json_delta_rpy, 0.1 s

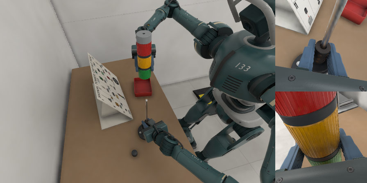R 441 -112 356, 21 93 -30, 98 -22 1, 57. L 468 -1 94, 20 -87 -44, -97 -22 0, 22. Base. Camera 571 388 757, -12 -67 -73, -97 23 -5

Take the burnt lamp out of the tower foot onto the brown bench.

{"right": {"grip": 0.45}, "left": {"position": {"x": 0.0, "y": 0.0, "z": 7.6}, "grip": 0.16}}
